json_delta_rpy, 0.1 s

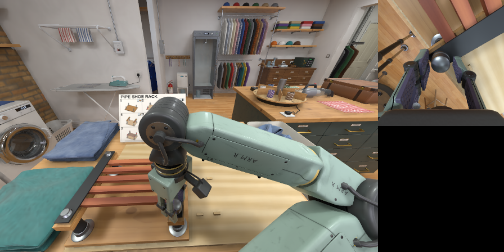R 419 -48 162, 0 0 -100, 64 -77 0, 40. Base. Camera 241 -28 510, 81 -26 -52, -31 -95 0

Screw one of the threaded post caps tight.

{"arm": {"grip": 0.00}}
